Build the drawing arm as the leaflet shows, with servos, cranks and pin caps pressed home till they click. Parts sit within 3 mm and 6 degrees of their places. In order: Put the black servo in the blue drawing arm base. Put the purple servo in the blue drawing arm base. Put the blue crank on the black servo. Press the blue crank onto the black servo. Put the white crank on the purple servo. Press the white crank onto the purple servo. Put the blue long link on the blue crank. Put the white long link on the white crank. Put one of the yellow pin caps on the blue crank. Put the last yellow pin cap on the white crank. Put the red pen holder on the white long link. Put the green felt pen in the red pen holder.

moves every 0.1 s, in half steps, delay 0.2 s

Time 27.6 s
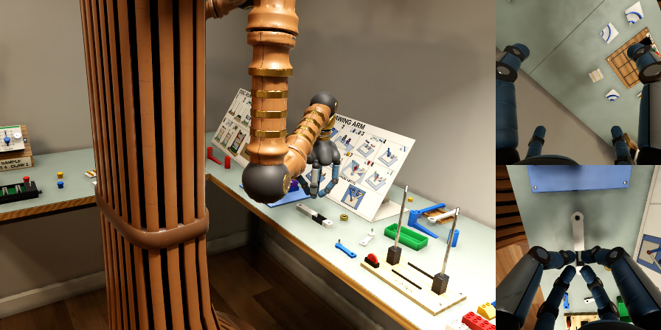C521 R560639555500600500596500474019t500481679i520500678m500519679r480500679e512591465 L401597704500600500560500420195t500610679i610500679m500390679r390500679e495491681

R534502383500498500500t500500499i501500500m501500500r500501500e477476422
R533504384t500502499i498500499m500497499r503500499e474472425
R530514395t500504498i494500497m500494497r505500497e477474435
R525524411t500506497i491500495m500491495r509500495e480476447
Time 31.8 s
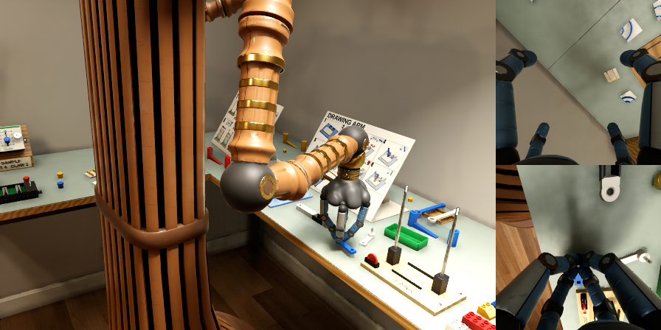C521 R571650518500600500595500469001t500489679i511500679m500510679r489500679e503582439 L409596705492594533556532424168t500594679i593500679m500407679r407500679e508489673

R464466600500496500500i492500495m501492496r506500496 L611478517508518499500t500494500i489500500m500511500r511500500
R459476612500496500500i492500496m501493497r505500497e533530573 L616480516507520498500t500493500i489500500m500511500r511500500
R458482614500496500500m501493496e534528581 L619480515505522496500t500492500i489500500m500511500r511500500
R458482614500496500500e527524586 L619478513505524496500t500491500i488500500m500512500r512500500
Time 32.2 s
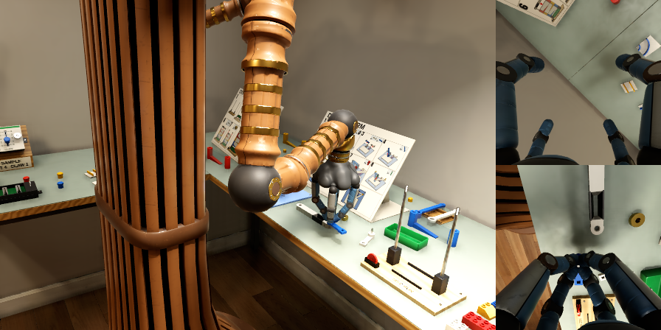C521 R564644538501600500596499471001t500489679i511500679m500510680r489500679e508588451 L431592708497592540547537420149t500588679i581500679m500419679r419500679e524483658

R461482614501496498500e522520593 L619476513507524498500t500491500i488500500m500512500r512500500
R460484615501494498500e520518596 L617478514507526498500t500491500i488500500m500512500r512500500
R460484615503494500500 L617480514506528499500t500491500i488500500m500512500r512500500
R460484615503494500500 L618478517506528499500t500491500i488500500m500512500r512500500e540484425
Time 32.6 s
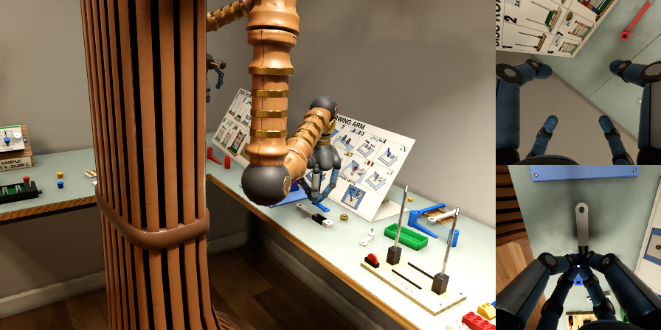C521 R556640564502600500597498475001t500489679i511500679m500510679r489500679e513592471 L458587712506590544532540414123t500576679i566500679m500434679r434500679e537477641

R459484612i491499495m502492496r506500497 L618478517507528500500t500489500i488500500m500512500r512500500e537482425
R459484612501496498500 L618478517507528500500t500488500i487500500m500513500r513500500e529482432
R458482614503494500500t500506497i490500494m502491495 L616476516504528501500t500488500i487500500m500513500r513500500
R458484611503494500500m501490495r507500496 L616478516503530502500t500487500i487500500m500513500r513500500
